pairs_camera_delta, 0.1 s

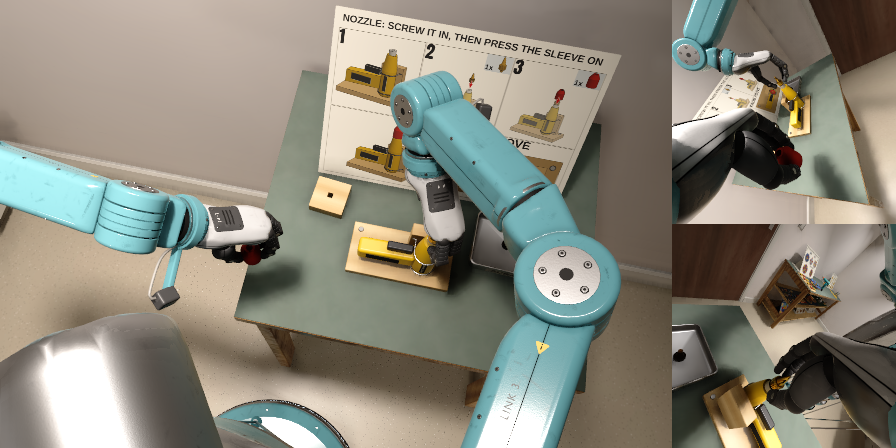R 144 17 867, -1 36 93, 20 91 -35, 24, tips 16 27 124, 24 66 125, 7 66 126. L -120 39 837, 0 36 93, -93 35 -14, 19, tips 15 -28 124, 23 -63 126, 7 -62 125. Base. Camera 975, 0 -36 -93

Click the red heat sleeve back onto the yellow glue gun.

R: position x=+0 y=+0 z=+0 rotation rx=+0.1 ry=+0.2 rz=+0.0 grip=-8 thumb thumb_x=+0 thumb_y=+5 thumb_z=+0 index index_x=+0 index_y=-5 index_z=+0 middle middle_x=+0 middle_y=-6 middle_z=-1 | L: position x=+0 y=+0 z=+0 grip=-15 thumb thumb_x=+1 thumb_y=-19 thumb_z=-6 index index_x=-2 index_y=+11 index_z=-3 middle middle_x=-1 middle_y=+9 middle_z=-4 | base forward=+0 left=+0 turn_left=+0.0
